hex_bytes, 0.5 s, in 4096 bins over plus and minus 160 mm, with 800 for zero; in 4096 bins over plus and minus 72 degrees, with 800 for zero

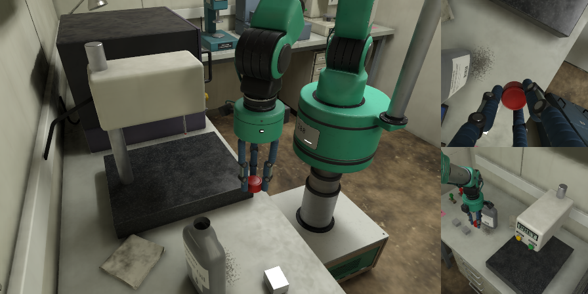R 72 460 527, 0 100 0, -1 0 100, 37. Camera 1529, -1 56 83, 100 1 0

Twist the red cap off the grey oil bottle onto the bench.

7358E1C8B7F8800972C82
